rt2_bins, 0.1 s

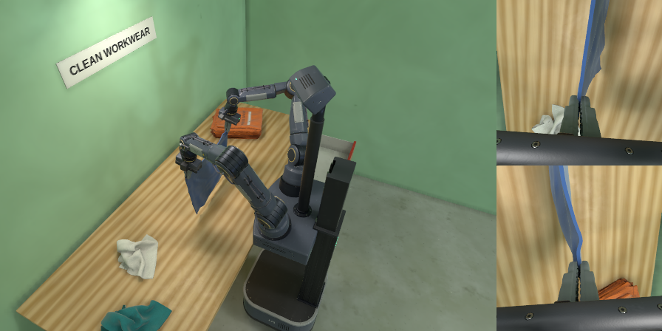R 504 -245 1121, 21 0 -98, 98 0 21, 3. L 503 156 1121, 21 0 -98, -98 -1 -21, 3. Base. Camera -221 1014 2184, 32 -66 -68, -91 -42 -1

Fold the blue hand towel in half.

0 138 127 126 128 125 129 255 138 129 126 128 125 129 255 128 128 128
